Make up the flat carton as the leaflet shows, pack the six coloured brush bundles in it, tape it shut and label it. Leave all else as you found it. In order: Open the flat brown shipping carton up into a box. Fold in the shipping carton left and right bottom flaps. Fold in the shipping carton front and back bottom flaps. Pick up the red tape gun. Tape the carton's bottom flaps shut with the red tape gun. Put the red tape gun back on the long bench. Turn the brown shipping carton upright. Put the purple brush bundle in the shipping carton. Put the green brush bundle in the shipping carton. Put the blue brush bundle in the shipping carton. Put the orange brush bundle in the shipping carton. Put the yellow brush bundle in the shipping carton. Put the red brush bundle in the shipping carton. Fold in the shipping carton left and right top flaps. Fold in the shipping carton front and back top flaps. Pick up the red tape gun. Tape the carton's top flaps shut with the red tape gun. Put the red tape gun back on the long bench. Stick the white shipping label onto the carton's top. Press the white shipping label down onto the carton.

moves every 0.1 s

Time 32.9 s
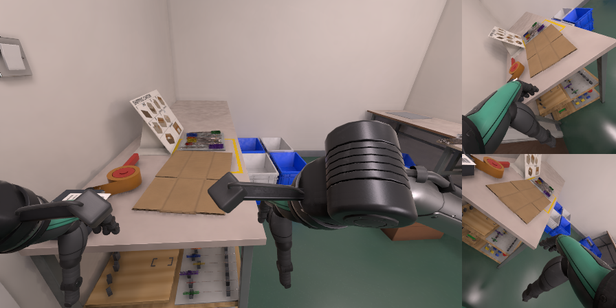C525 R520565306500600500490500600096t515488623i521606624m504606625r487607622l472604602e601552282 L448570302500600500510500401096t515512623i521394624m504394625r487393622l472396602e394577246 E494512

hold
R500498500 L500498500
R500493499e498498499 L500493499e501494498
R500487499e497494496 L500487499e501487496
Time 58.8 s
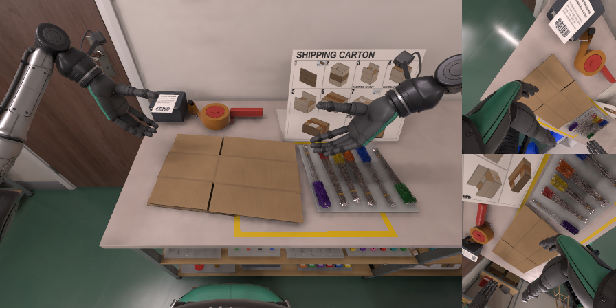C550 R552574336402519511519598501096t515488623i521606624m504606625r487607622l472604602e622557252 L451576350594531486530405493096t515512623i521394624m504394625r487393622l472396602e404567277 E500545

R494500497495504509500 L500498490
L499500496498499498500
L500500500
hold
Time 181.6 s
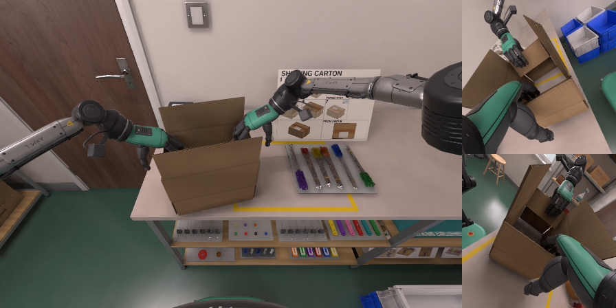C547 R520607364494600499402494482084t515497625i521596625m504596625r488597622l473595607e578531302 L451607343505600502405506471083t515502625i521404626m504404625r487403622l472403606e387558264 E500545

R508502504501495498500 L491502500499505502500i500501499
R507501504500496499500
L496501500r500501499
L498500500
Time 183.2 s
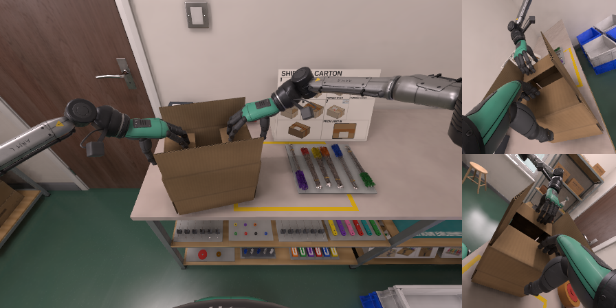C547 R513598362476597498403476492083t515497625i521596626m503594625r488597622l473595607e585530299 L458597344521597509410523463083t515502625i521404626m504404625r487403622l472403606e384557261 E500545

R503482501500500505500 L498483499502500496500m500499500
R504482501e504492499 L496483499501500497500
R503489501m500501500 L497489499
hold
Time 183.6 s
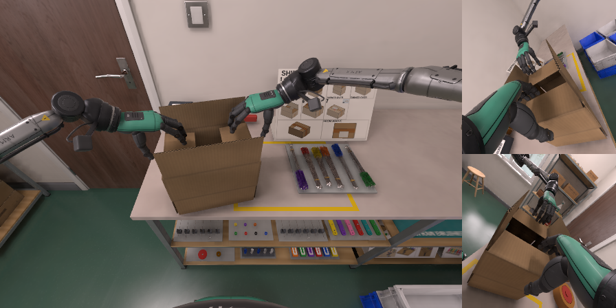C547 R514592362473596498404473492084t515497625i521596626m504596625r488597622l473595607e587527298 L457591344525596511411527463083t515502625i521404626m504404625r487403622l472403606e383555259 E500545

hold
hold
R501486499502500502500t500504500i500495500m500494500r500494500l500495502 L500486499500498499500t500495500i500504500m500506500r500505500l500505502
R501471498504501503500t500509500i500490500m500489500r500489500l500489502 L499472499501497498500t500489500i500510500m500511500r500510500l500510503
R501464497506502503500t500510500i500489500m500488500r500488500l500488502 L499465499501496498500t500489500i500510500m500512500r500511500l500510503
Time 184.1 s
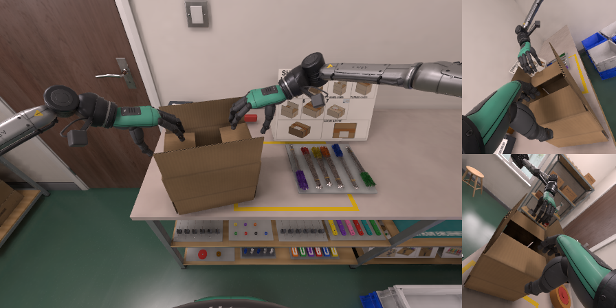C547 R515586362471596501405471492075t515501625i521591626m504591625r488591622l473590609e590525296 L457586343526596512412529461074t515498625i521409626m504409625r487408622l472408608e382553258 E500545

R500466496507502503500t500509500i500489500m500488500r500488500l500489500 L501466500501496498500t500490500i500510500m500512500r500511500l500509501
R498465492507502504500t500509500i500489500m500488500r500488500l500489500 L503466507501495498500t500490500i500510500m500512500r500512500l500511500
R495464486507502504500t500509500i500489500m500488500r500488500l500488500 L505466515501495498500t500490500i500511500m500512500r500512500l500512500
R492466479507502504500t500509500i500488500m500488500r500488500l500488500 L507468521501495498500t500490500i500511500m500512500r500512500l500512500
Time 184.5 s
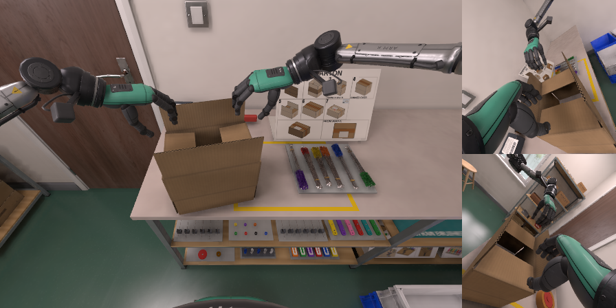C547 R513571359467594512406467492049t515513625i521577626m504575625r488576622l473575609e598518291 L458572347528595515416531456047t515485625i521422626m504424625r487423622l472422609e382551260 E500545

R490471474507502504500t500509500i500487500m500488500r500488500l500488500 L509472524501495498500t500491500i500513500m500512500r500513500l500513500
R490480471506502504500t500510500i500487500m500488500r500488500l500490500 L509481526501495498500t500490500i500514500m500512500r500513500l501512500
R491490470505501503500t500512500i500488500m500492500r500493500l500495500 L508491527501496498500t500489500i500513500m500510500r500512500
R493498466503501502500t500513500i500493500m500494500r500494500l500497500 L507498530501497499500t500489500i500507500m500505500r500506499l500505500
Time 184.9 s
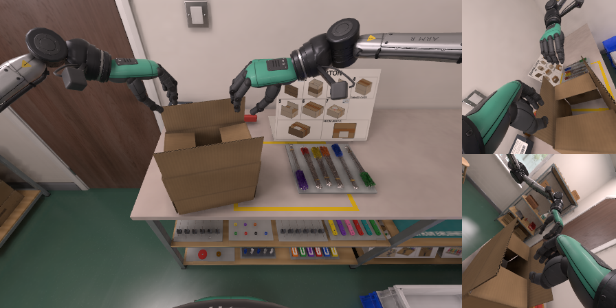C547 R509563348463590521407464491022t515524625i521562626m504561626r488562622l473562609e606514283 L461563357529594518420534451020t515473625i521438626m504439626r487438622l473436609e387551270 E500545

R494502462502501502500t500505499i500496499m500498499 L508501533501498499500t500495499i500505499r500503499l500503500
R495503458502500502500t501517494i499490496m500493497e516494479 L508501535501498499500t502483494i500511496m500506498
R496503456502500501500t500505500i500499500m500499500 L507502535501498499500t500497500i500501500m500501500
R496503457502500501500t501511497i500495499m500498500 L506502534502498500500t501491498i500504499m500502499l500501500
